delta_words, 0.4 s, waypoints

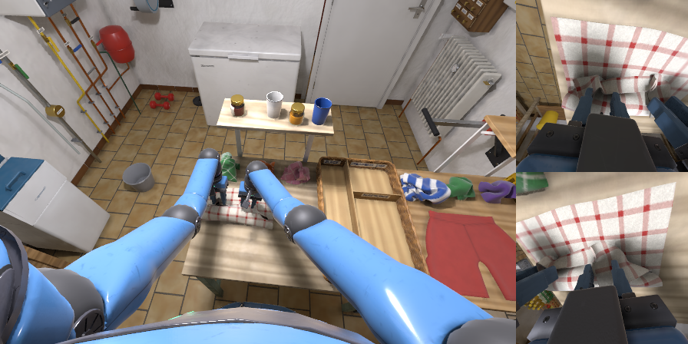R -45 859 452, -18 98 -6, 98 18 -10, 34. L -167 858 467, 5 96 -27, 99 -9 -11, 35. Base. Head 6 54. Camera 918, 0 81 58, 100 0 0

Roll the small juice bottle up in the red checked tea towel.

R right 5 up 37 near 1 tipright 1 L right 1 up 35 away 1 tipaway 2 cw 2 B500500500
